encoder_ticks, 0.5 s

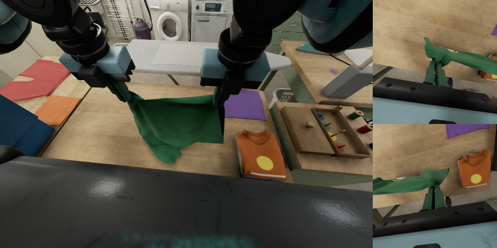R joints 141 25 -95 114 109 -85 87, 397 -54 1094, 10 2 -99, 2 -100 -2, 4. L joints 141 50 -96 126 108 -90 76, 393 196 1093, 11 -2 -99, 1 -100 2, 5. Torso joints 434. Base. Head 6 57. Camera 168 7 1331, 54 5 -84, 10 -100 0
3649,2330,966,3350,3292,1086,3040,4,3657,2620,954,3480,3274,1029,2909,5,434,0,0,2048,2113,2700

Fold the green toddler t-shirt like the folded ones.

3621,2322,947,3356,3256,1107,3051,0,3648,2617,950,3467,3263,1031,2900,2,434,0,0,2048,2113,2700
